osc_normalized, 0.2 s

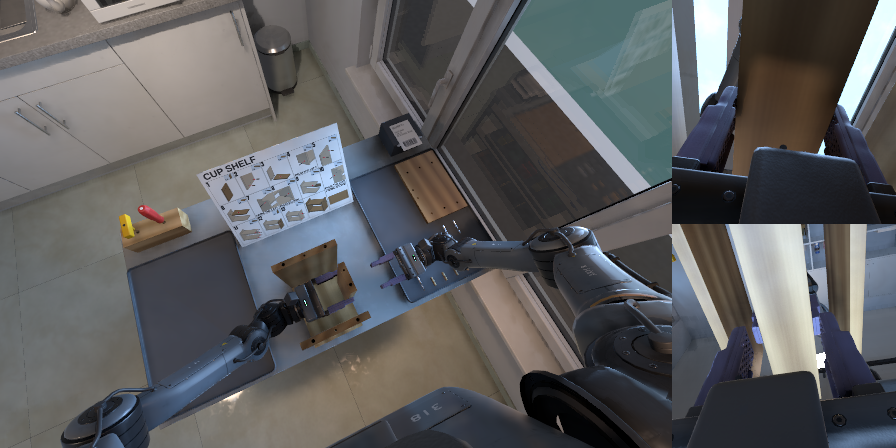R 283 -192 123, 0 100 0, -100 0 0, 56. L 288 -78 178, 1 -100 0, 100 1 -1, 70. Base. Camera 209 -21 965, 30 -13 -94, -40 -92 0

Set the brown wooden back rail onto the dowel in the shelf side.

[0.000, 0.000, 0.000, 0.000, 0.000, 0.000, -0.20, -0.002, 0.006, -0.017, 0.000, 0.000, 0.000, -0.27, 0.000, 0.000, 0.000]
